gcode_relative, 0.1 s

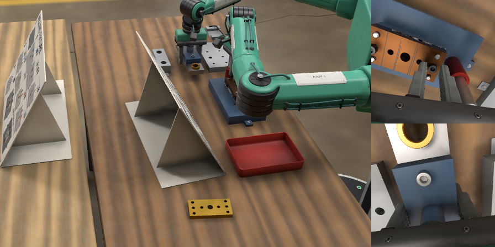R 701 -143 28, 0 0 -100, 92 39 0, 56. L 524 18 88, 0 0 -100, 56 -83 0, 20. Camera 508 1461 958, 9 -79 -61, -99 -16 5

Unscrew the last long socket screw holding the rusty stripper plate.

T1 G91 G1 X0.0 Y0.0 Z0.0 A0.0 B0.0 C0.0 S45.9
T2 G91 G1 X-0.2 Y-0.1 Z-0.3 A0.0 B-0.1 C-10.0 S19.5
